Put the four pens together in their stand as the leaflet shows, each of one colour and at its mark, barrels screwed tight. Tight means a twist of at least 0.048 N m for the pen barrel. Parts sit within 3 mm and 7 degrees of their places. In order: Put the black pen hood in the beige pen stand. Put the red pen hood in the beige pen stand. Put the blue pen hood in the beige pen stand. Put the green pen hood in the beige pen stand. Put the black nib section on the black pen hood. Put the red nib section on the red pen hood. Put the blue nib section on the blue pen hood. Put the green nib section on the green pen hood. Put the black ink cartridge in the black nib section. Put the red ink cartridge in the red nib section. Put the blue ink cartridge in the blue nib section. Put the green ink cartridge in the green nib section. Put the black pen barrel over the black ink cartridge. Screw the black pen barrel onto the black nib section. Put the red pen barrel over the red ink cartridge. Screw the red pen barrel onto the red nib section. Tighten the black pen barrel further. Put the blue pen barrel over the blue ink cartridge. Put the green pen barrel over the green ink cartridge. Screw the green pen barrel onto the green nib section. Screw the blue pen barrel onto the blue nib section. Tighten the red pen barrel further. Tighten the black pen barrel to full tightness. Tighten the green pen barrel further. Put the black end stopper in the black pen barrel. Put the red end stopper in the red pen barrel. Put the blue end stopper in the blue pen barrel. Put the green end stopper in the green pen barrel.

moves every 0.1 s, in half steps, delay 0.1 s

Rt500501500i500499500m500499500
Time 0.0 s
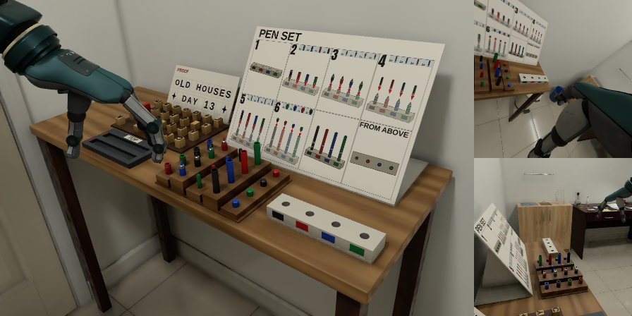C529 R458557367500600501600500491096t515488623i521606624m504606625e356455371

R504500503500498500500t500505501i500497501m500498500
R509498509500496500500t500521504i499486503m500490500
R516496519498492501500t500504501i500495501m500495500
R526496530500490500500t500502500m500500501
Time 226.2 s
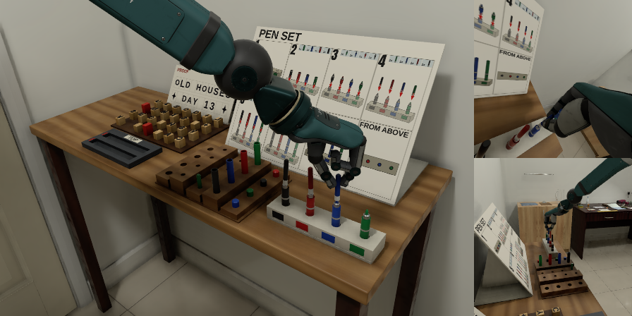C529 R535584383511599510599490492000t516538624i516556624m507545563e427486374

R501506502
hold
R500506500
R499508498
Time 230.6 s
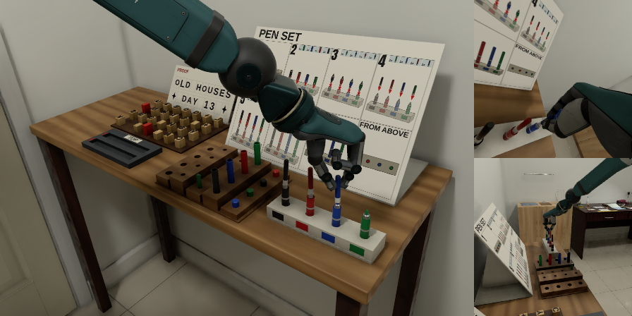C529 R536584383510600498599490508000t516538623i516556624m507545563e428487374

R499510498
R499512498
hold
R502500499500500500500
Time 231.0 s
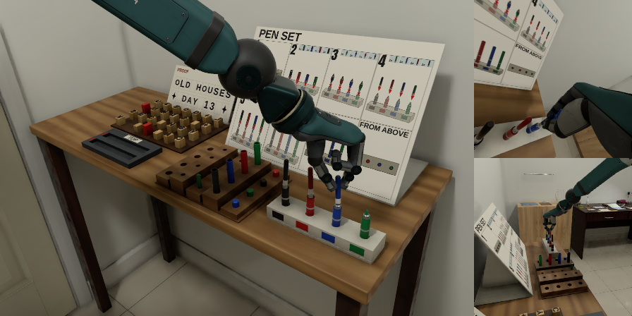C529 R535585383510600498599490508000t516538623i516556624m507545563e428487374

R500498500
hold
R500500500
hold
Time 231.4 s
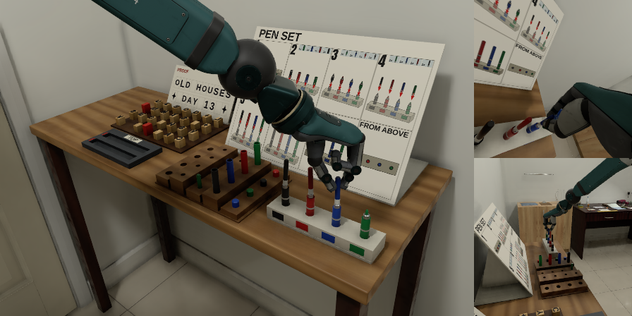C529 R535585383510599498599490508000t516538623i516556624m507545563e428487374

hold
R500498500499500503500
Rt500508498i501492497
Rt500503499i500497499
Rt500499500i500501500
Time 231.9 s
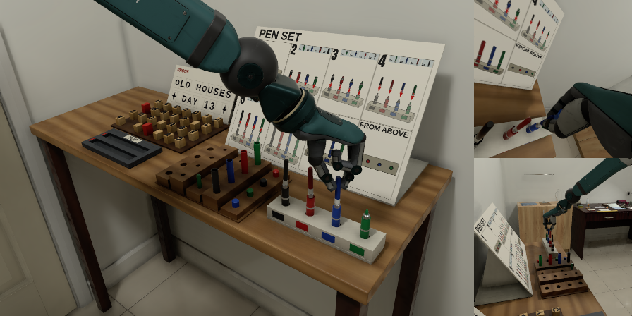C529 R536585383509600498599492508000t516537624i516556624m507545563e428487374

Rt500497500i500503500
Rt500495500i500505500
Rt500493500i499507500m500500502
Ri499506501m500499507
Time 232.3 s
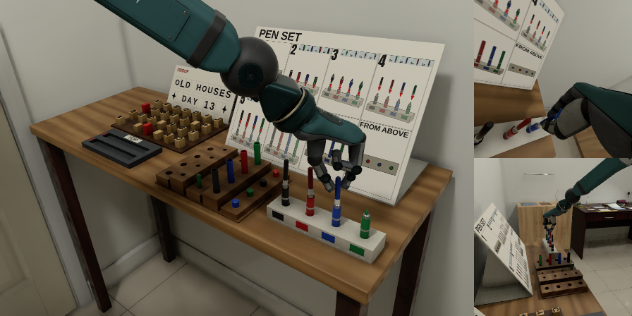C529 R536585383509600498599492508002t515534624i516559624m507545563e428487374

Rm500499505
Rt500498501
Rm499499504
hold
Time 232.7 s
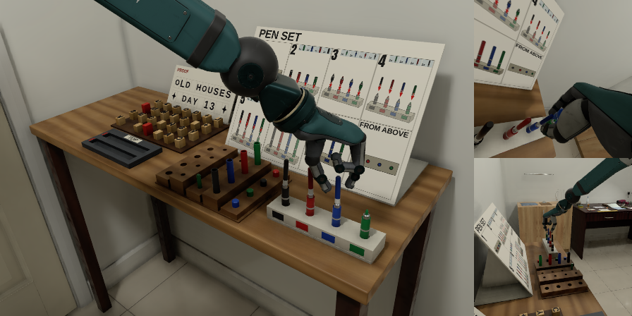C529 R536585383509600498599492508011t515529624i515565626m507544568e428487374

hold
R500492500m500500502
R500484500m500501502
R500480500
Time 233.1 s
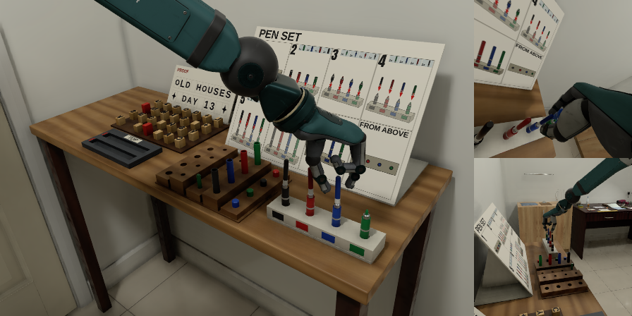C529 R536584383509600498599492508011t515528625i515565626m506542572e428487374

R500480500
R500476500500500500500
R496472502
R483472511500498500500
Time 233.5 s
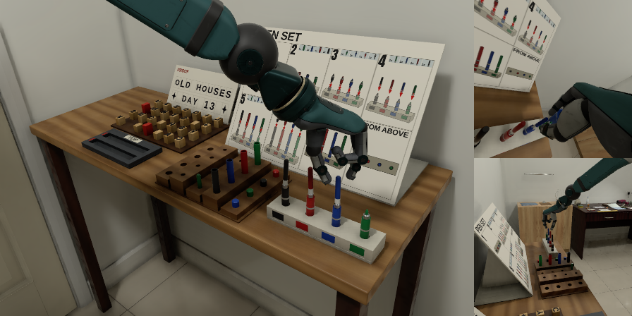C529 R536580383509600498599491508011t515528625i515565626m506543574e427485374

R466478521500496500500m500500501
R446488531500494500500
R433496537502494499500
R422500545502492499500
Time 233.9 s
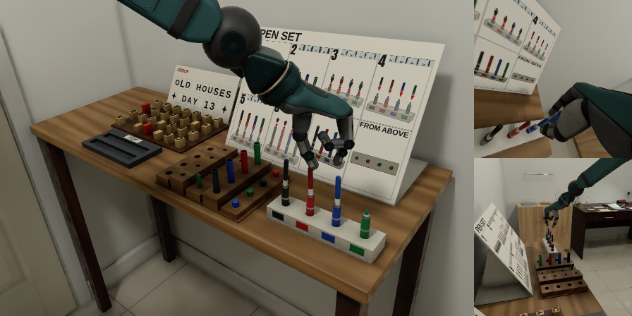C529 R527575387509600498599491512011t515528625i515565626m506543574e419477376

R416500552500490500500
R412500556501490502500
R412500556503490501500
R411500555503488501500
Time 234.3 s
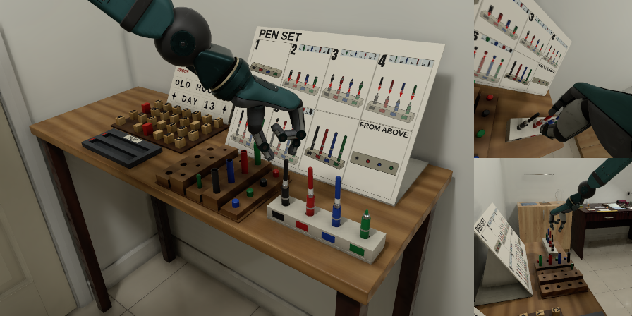C529 R510575398510599500598490518011t515528625i515565626m506543574e408469379

R411502555501488502500
R414502555501486502500
R417502558501486502500
R417508558503486501500
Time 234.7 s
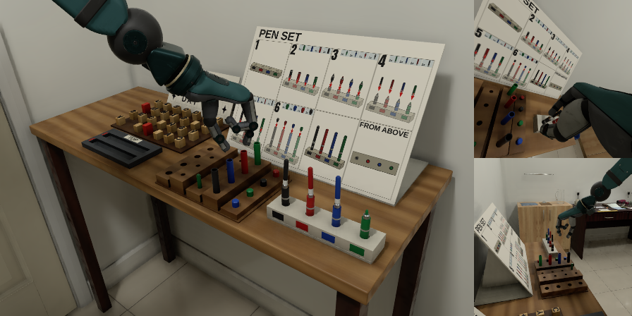C529 R494575407510599501596490525011t515528625i515565626m506543574e400465380

R422522556503486501500
R441542542503488501500
R461558530
R478562515501496502500
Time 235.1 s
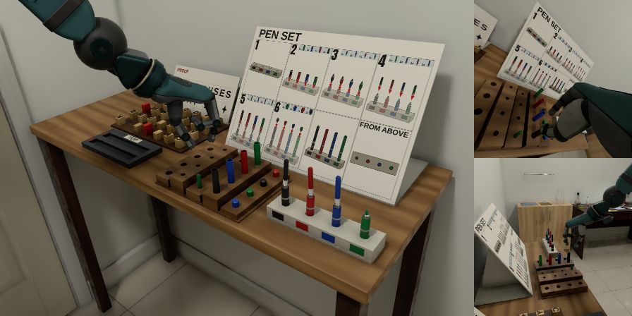C529 R479580417511599503593489534011t515528625i515565626m506543574e395463383

R488556508
R495544503
R499534503
R501524502
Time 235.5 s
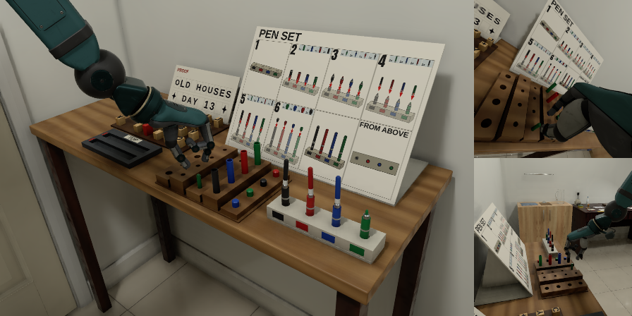C529 R475591419510599504593490536011t515528625i515565626m506543574e402467386

R500516500
R500510500
R500508500
R500506500
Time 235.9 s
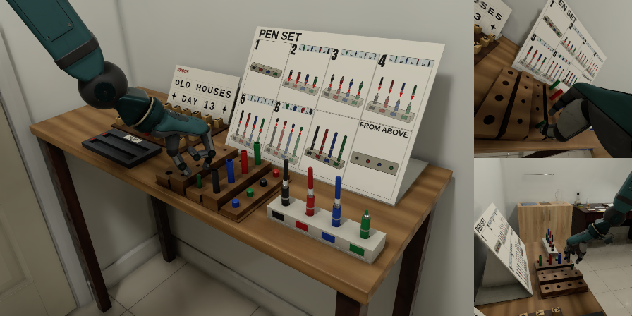C529 R476595419510599504593489536011t515528625i515565626m506543574e405469387

hold
hold
hold
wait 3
R500504500t500504499i500497499
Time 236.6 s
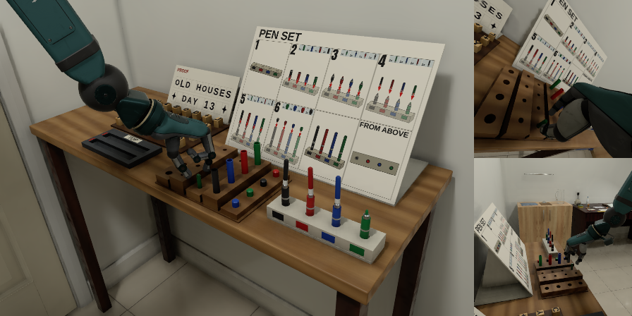C529 R476596419510599504593489536011t515528625i515565626m506543574e405469388

R502508499t501508498i501493498m500500498
R502514499t500503499i500497499m500501500
R500516500t500505499i500495499m500500498
R499518498t500508498i501493498m500500497
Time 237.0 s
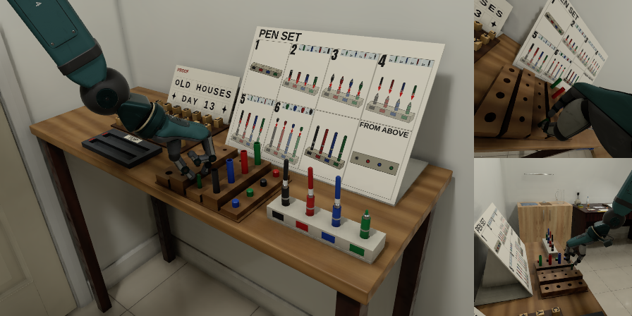C529 R476598419510599504593490536004t516533623i516560624m506544573e407471388

R499516498t500509498i501492498
R500514500t499494502i499506502m500500502
R500514500t500491502i499508502m500500502
Rt500490502i499508502m500500502
